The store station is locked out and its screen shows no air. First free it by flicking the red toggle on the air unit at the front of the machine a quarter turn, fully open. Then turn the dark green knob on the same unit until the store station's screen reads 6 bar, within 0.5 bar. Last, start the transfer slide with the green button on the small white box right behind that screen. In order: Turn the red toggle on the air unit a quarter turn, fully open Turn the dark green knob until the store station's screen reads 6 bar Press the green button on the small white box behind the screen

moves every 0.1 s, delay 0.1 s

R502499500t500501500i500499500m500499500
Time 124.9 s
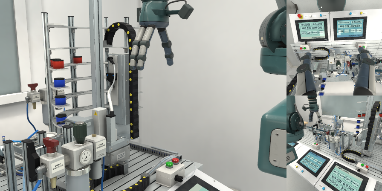C511 R507511409500600500439500421106t500437622i510562623m490562623e561438396

R497502501500506500500t500509500i500491500m500491500
R489505503500515501500t500512500i500488500m500488500
R477510505501528502500t500511500i500489500m500489500
R466516508501541503500t500509499i500490499m500490499
R457520510500549504500t500507499i500490499m500490499
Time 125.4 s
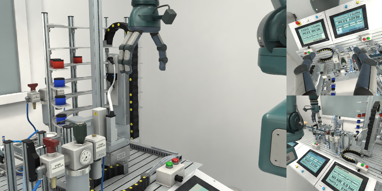C511 R501514410499600500422500437090t500447623i510551624m490551624e555439397

R451522511500552504500t500506500i500489500m500489500
R448524512500553504500t500506500i500488500m500488500
R448524512499553505500t500506500i500488500m500488500
R449524512499552506500t500507500i500488500m500488500
R450525513498552506500t500508500i500495500m500495500
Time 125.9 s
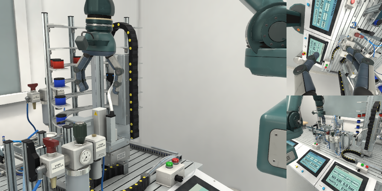C511 R472527417494600503407494536062t500458622i510534623m490534623e529448399

R451528513498552506500t500509500i500495500m500495500
R452531512497552506500t500509500i500496500m500496500
R460532510497551507500t500509500
R472531508497549507500t500504499i500496499m500496499
R484525505497540506500t500513498i500489498m500489498
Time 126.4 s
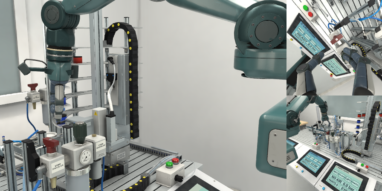C511 R447544423489599505477493597043t500470622i510527623m490527623e507468401

R493518503498527504500t500504499i500497499m500497499
R498510502499515503500t500500501i500502501m500502501
R500503501500506502500t500496501
hold
R502499500500500500500i500502500m500502500
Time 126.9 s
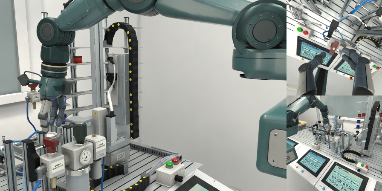C511 R443551424486599507514495599037t500473622i510525623m490525623e502476400

hold
hold
R503504499t500499500i500501500m500501500
R504513498
R504519499
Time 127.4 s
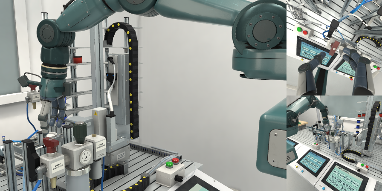C511 R443553424486599507514495599040t500472622i510527623m490527623e502476400

R503520499t500501500i500499500m500499500
R502517500t500509500i500491500m500491500
R501512500t500512500i500488500m500488500
R501507500t500507500i500494500m500494500
Rt500508497i500493498m500493498
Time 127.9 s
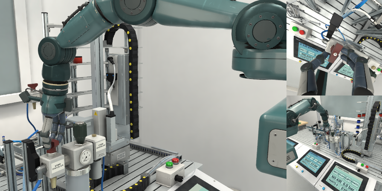C511 R443562424486599506514495599026t500480622i510520623m490520623e501481401

R502500500t500515494i500487496m500489496
Rt500523488i500480492m500482492
R502499500500495500500t500518491i500482493m500486494
R502498501501489500500t500518491i500480492
R502498501503480499500t500519490m500490496
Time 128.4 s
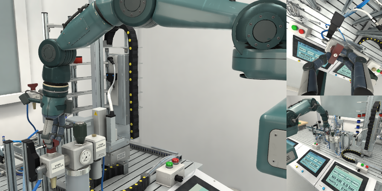C511 R443562424486599506509495599014t500486620i510519623m490510620e500482401

R502498501505469498500i500479491
R502498502505462498500
R502498502505460498500
R502498502506459498500
R501498502506458498500t500518491m500492497
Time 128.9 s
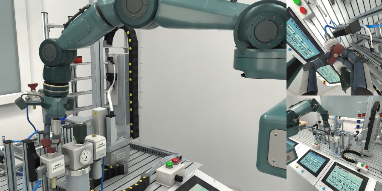C511 R444562425486599506451488587013t500486620i510519623m490509620e501483402

R501498502506458498500
R501499502506459498500t500517492m500495498e502509504
R501499502506460498500
R501499501505463498500i500480492
R501499501504468498500
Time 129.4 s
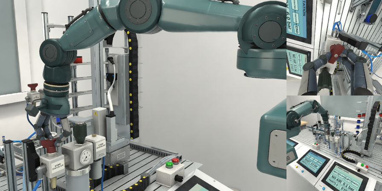C511 R443562425486599507406485530013t500486620i510519623m490508620e502485404

R501499501504474498500
R502499500503481499500t500516492m500495497
R502499500502487500500
R501499500501492500500i500480492
hold
